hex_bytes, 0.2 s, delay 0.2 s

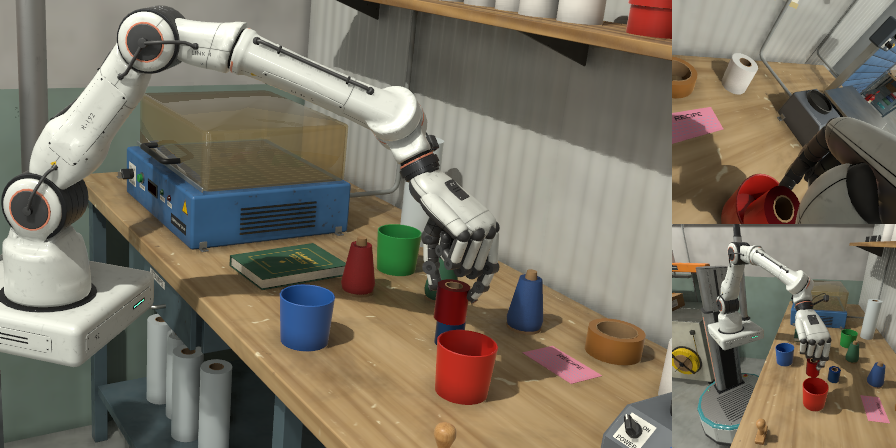R 238 535 1342, -2 100 0, 85 2 -53, 28, tips 21 32 176, 21 99 178, 9 64 89, -14 61 79, -31 60 72. Camera 715, 2 31 95, 100 -8 0

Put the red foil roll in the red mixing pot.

7F888B822805808811E75800800800800800800800800800800800800800800800
